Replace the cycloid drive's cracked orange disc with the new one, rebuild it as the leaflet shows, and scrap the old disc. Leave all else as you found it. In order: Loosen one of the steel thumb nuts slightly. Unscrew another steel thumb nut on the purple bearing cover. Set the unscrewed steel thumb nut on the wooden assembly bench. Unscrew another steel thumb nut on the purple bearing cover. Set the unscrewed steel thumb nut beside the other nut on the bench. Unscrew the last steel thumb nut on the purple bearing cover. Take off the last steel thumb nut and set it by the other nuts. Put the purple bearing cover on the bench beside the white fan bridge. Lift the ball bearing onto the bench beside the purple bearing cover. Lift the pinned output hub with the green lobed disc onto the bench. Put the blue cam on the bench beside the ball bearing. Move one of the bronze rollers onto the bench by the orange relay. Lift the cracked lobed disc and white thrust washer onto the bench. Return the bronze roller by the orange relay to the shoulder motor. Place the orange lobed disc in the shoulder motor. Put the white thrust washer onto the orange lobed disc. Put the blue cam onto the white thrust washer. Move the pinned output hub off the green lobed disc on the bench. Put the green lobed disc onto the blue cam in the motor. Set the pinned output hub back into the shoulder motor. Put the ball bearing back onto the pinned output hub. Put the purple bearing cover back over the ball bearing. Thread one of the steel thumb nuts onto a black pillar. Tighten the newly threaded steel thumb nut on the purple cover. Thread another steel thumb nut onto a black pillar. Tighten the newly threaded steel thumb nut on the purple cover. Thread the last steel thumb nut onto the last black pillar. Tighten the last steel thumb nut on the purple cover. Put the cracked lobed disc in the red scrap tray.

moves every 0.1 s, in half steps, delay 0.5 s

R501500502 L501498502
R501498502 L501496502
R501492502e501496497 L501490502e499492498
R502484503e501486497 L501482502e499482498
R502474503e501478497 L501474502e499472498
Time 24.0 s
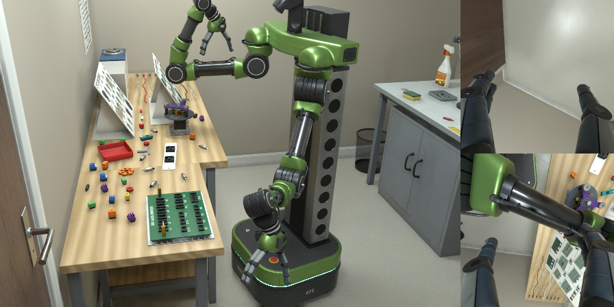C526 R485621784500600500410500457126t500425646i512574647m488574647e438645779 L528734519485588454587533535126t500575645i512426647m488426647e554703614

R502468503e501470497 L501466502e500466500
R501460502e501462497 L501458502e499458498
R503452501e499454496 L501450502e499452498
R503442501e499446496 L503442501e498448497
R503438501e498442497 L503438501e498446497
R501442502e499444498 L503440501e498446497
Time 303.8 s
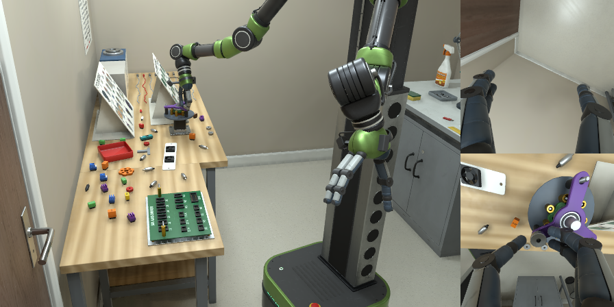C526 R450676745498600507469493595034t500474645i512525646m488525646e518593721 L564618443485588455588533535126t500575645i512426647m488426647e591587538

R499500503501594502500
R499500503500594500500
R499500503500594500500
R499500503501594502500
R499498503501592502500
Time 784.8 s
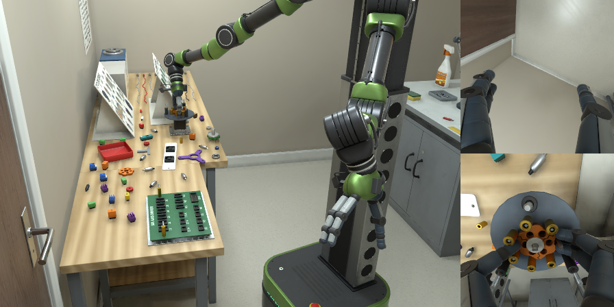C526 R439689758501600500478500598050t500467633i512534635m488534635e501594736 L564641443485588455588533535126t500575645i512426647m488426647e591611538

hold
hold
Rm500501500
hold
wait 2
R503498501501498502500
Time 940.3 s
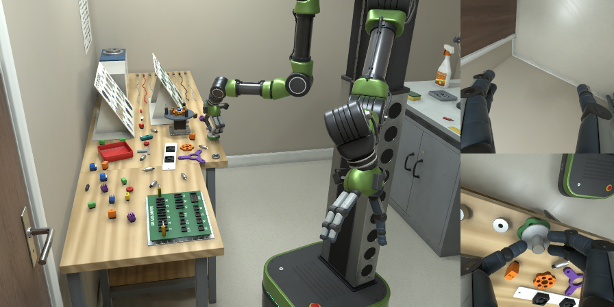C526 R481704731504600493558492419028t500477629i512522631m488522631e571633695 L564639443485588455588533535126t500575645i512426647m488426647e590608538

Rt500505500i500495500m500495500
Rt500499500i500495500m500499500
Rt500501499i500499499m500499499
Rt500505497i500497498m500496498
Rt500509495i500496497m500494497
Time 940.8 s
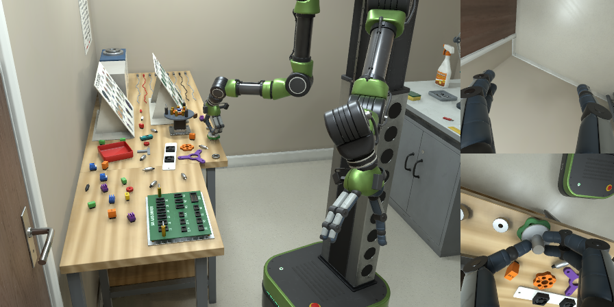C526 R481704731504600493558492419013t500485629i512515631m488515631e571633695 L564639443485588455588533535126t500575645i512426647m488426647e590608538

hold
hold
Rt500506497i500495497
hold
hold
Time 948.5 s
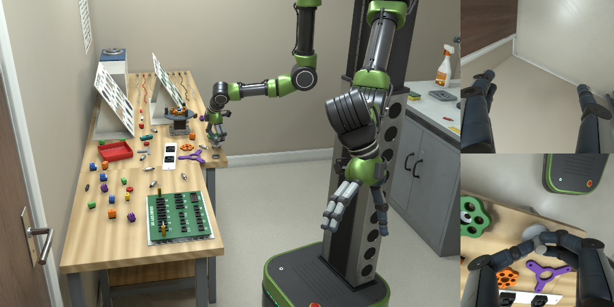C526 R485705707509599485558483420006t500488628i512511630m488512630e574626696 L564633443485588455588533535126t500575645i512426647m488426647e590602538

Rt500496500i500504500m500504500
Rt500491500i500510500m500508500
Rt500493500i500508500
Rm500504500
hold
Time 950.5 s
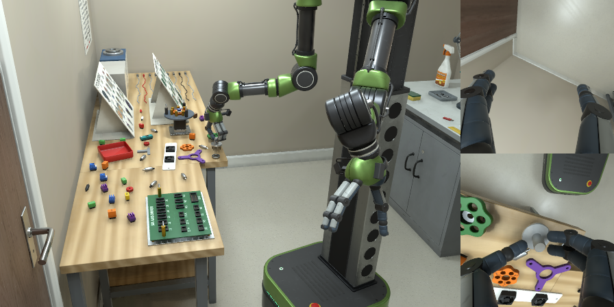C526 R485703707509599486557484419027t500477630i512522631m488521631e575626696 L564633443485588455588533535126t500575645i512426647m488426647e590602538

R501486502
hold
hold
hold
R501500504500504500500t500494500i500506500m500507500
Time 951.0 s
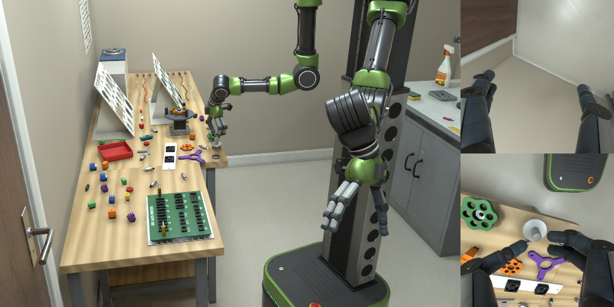C526 R485696707506599489553487416027t500477630i512522631m488521631e577626696 L564633443485588455588533535126t500575645i512426647m488426647e590602538

R500500510500508500500t500488502i500512502m500512502
R499500516501512502500
R498500521501516502500
R497500527503522501500
R496500532503528501500
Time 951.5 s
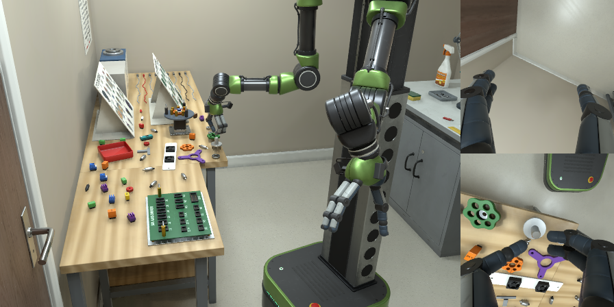C526 R485694707506599490552488416028t500477630i512522631m488522631e577626696 L564633443485588455588533535126t500575645i512426647m488426647e590602538

R495500535506532501500
R495500538506536501500
R495500542506538501500
R495498542506538501500
R494498543506536501500
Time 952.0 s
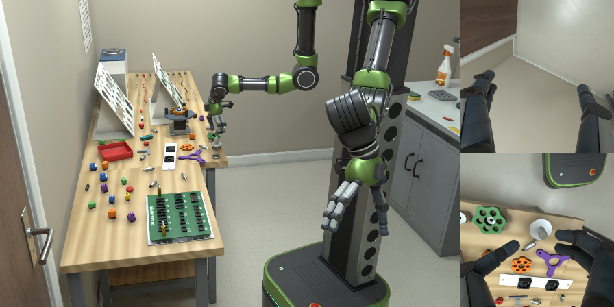C526 R485695711505599490542489410051t500466632i512533633m488533633e576626696 L564633443485588455588533535126t500575645i512426647m488426647e590602538

R495498542506536501500
R497500541503536501500
R496502539503536501500
R498510536503532501500
R499516530504526499500
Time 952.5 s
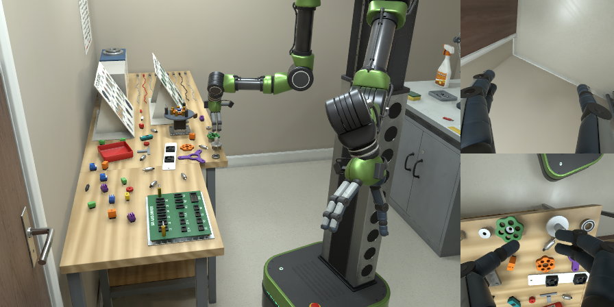C526 R483694719501600493515493401051t500465632i512534633m488533633e571626696 L564633443485588455588533535126t500575645i512426647m488426647e590602538

R499524523503518501500
R498528518502512499500
R499530516500508500500
R501528512500506500500
R501524509500506500500
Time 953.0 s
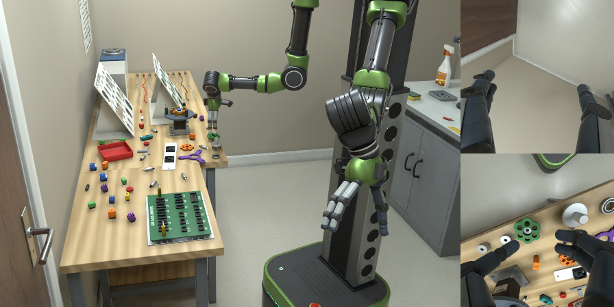C526 R482695728499600496488496401051t500465632i512534633m488533633e565626697 L564633443485588455588533535126t500575645i512426647m488426647e590602538

R502518506
R499512506500504500500
R501510504
hold
hold
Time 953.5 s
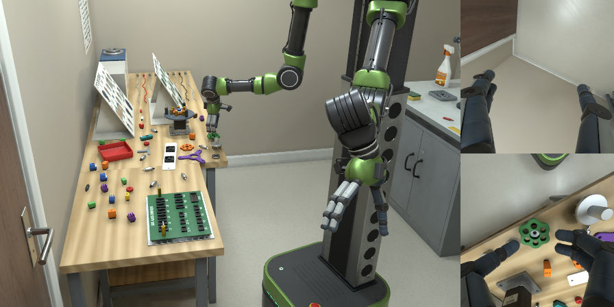C526 R482702731499600497480497402051t500465632i512534633m488533633e561626698 L564633443485588455588533535126t500575645i512426647m488426647e590602538

hold
hold
hold
hold
hold
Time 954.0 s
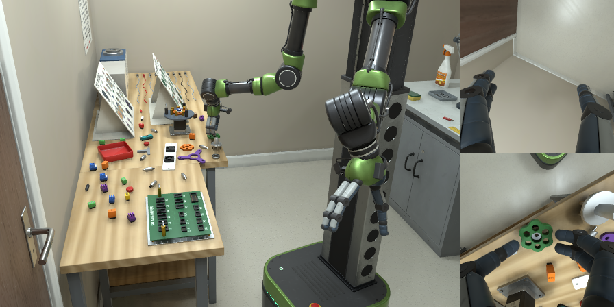C526 R482704732499600497477497403051t500465632i512534633m488533633e560626698 L564633443485588455588533535126t500575645i512426647m488426647e590602538

hold
hold
R501508502e498508501 L501506502e499506498
R501518502e498518501 L501516502e499518498
R501526502e498526501 L501524502e499526498
R498520501e498522501 L501518502e499520498
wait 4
Rt500501499i500499499m500500499
Rt500505498i500495498m500496498
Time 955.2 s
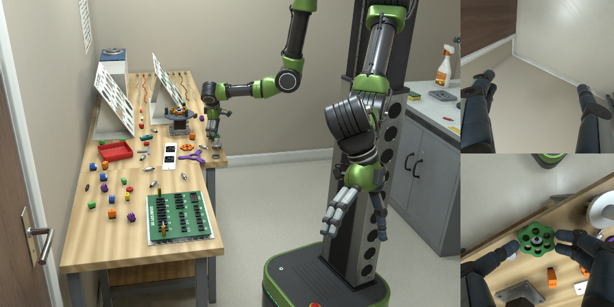C526 R482708732499600497477497403051t500465632i512534633m488533633e560630698 L564636443485588455588533535126t500575645i512426647m488426647e590606538

R501500502
Ri500496499m500496499
Rt500499500i500501500m500501500
Rt500502500i500499500m500499500
hold
Rt500505498i500496499m500496499
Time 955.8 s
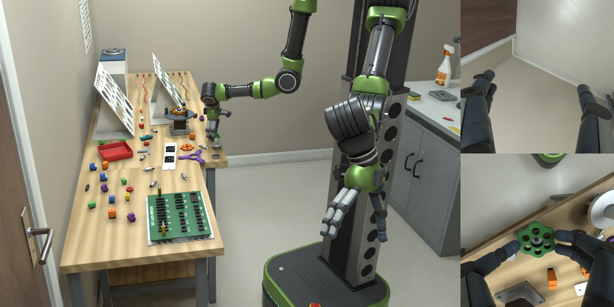C526 R482708732499600497477497403047t500468631i512531631m488531631e560630698 L564637443485588455588533535126t500575645i512426647m488426647e590606538

hold
Rt500505498i500495499m500495499
Rt500505498i500495498m500495498
Rt500506498i500494498m500494498
hold
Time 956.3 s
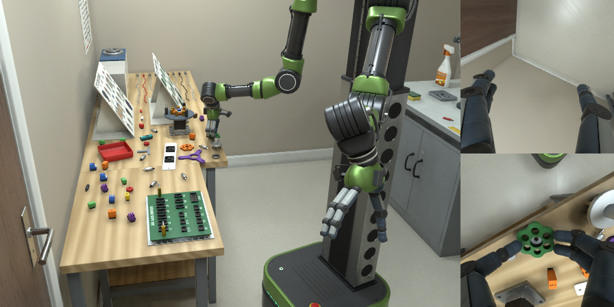C526 R482708732499600497477497403044t500470630i512531631m488531631e560630698 L564637443485588455588533535126t500575645i512426647m488426647e590606538

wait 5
R502500503
R502498503
R504494502
R501488502
R501484502
R499480503
R501480502
R501480502
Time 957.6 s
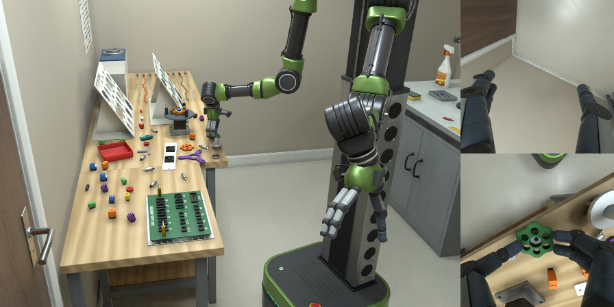C526 R482708732499600497477497403043t500470629i512530631m488530631e560630698 L564637443485588455588533535126t500575645i512426647m488426647e590606538

R501482502
R501484502
R501488502
R501492502
hold
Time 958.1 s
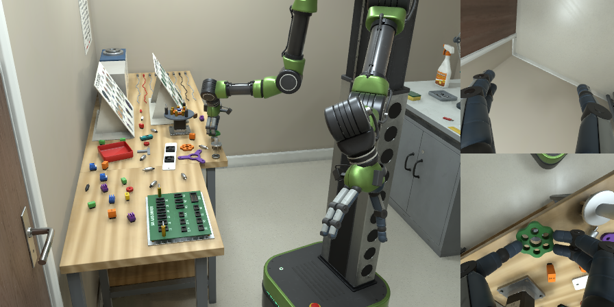C526 R482704732499600497477497403043t500470629i512530631m488530631e561630698 L564637443485588455588533535126t500575645i512426647m488426647e590606538

hold
hold
R501496502
R499492503
R499486503
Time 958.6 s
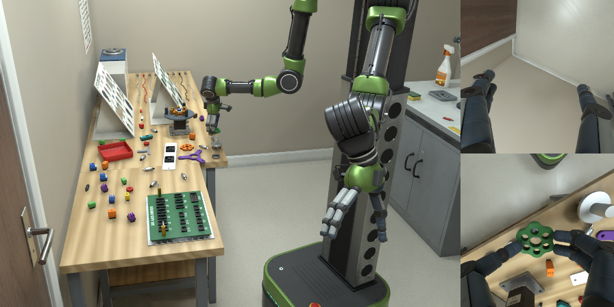C526 R482701732499600497477497403043t500470629i512530631m488530631e561630698 L564637443485588455588533535126t500575645i512426647m488426647e590606538

R498480504
R498474504501502502500
R498470504
R498464504502502499500
R497458507
R494450509502502499500
R495444511
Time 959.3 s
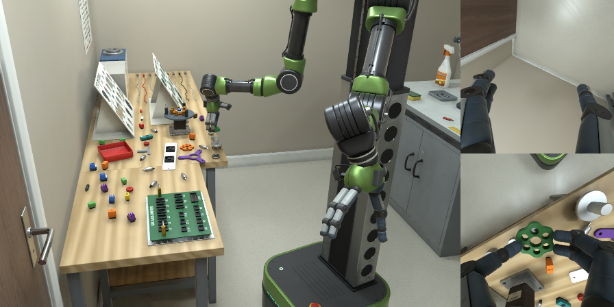C526 R481699732499600497477497403043t500470629i512530631m488530631e561630698 L564637443485588455588533535126t500575645i512426647m488426647e590606538

R495438511502502499500
R492434510502502499500
R489436512503502501500
R485444513503502501500
R477454516502502499500
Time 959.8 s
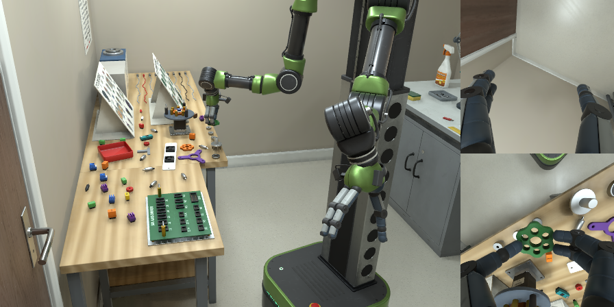C526 R481691733499600498476498403043t500470629i512530631m488530631e561630698 L564637443485588455588533535126t500575645i512426647m488426647e590606538

R469462519502502499500
R460472523502502499500
R452482526502502499500
R449490528502502499500
R446494530
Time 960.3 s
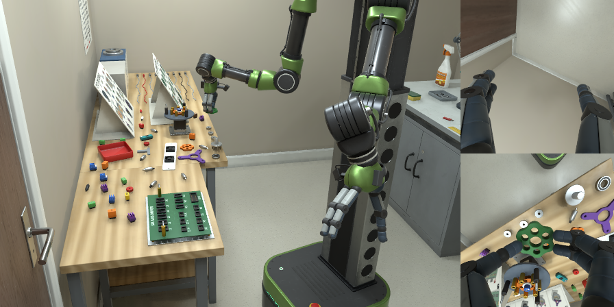C526 R478677735499600500474500403043t500470629i512530631m488530631e558630698 L564637443485588455588533535126t500575645i512426647m488426647e590606538

R445496533503502501500
R442496535
R442494535
R442494535503502501500
R442494533
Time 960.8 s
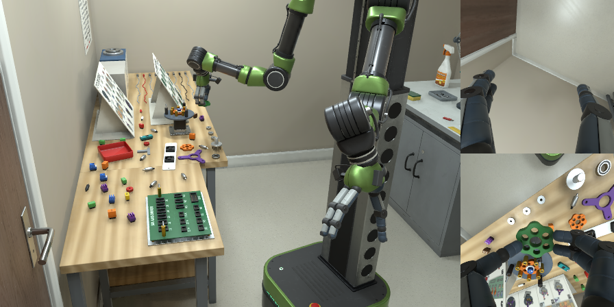C526 R469671740500600501473501404043t500470629i512530631m488530631e547628701 L564637443485588455588533535126t500575645i512426647m488426647e590606538

R441496531
R444496529
R451498527502502499500
R460504523
R469510519
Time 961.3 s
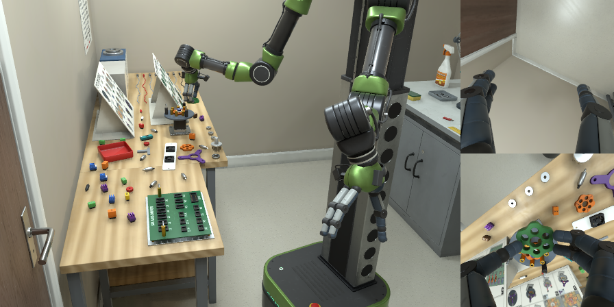C526 R456670747501600503472503404043t500470629i512530631m488530631e534624706 L564636443485588455588533535126t500575645i512426647m488426647e590606538

R479520515501500502500
R487526509
R493530505
R497530502
R499528503
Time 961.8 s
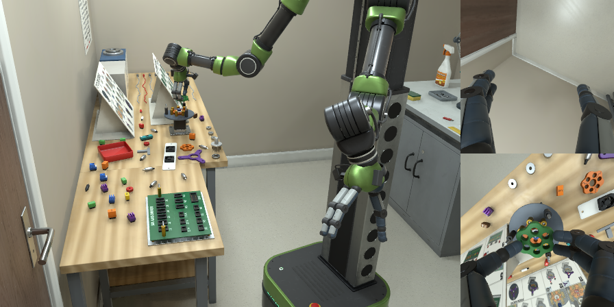C526 R444670754501600504471504405043t500470629i512530631m488530631e521617710 L564636443485588455588533535126t500575645i512426647m488426647e590606538

R501526502
R501520502
R501514502
R503510501
R503506501
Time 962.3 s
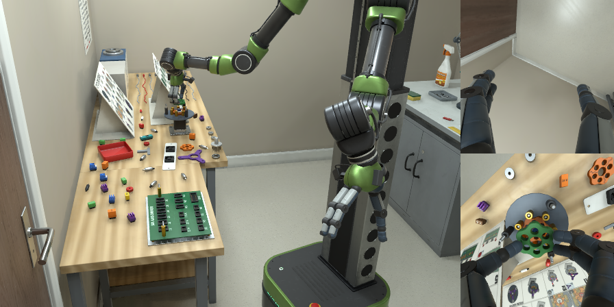C526 R440676756501600504471504405043t500470629i512530631m488530631e517614712 L564636443485588455588533535126t500575645i512426647m488426647e591606538

hold
hold
hold
hold
hold
